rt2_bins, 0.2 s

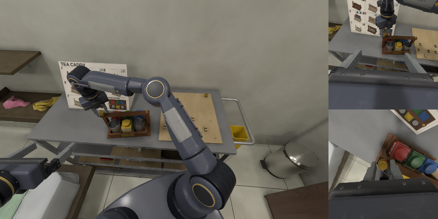R 556 103 155, 0 -1 -100, 21 -98 0, 35. L 318 214 322, 78 -33 -53, -39 -92 0, 110. Base. Camera 42 -29 691, 58 -25 -77, -39 -92 0

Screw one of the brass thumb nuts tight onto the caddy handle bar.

0 128 128 128 129 128 211 174 128 128 128 128 128 128 0 128 128 128
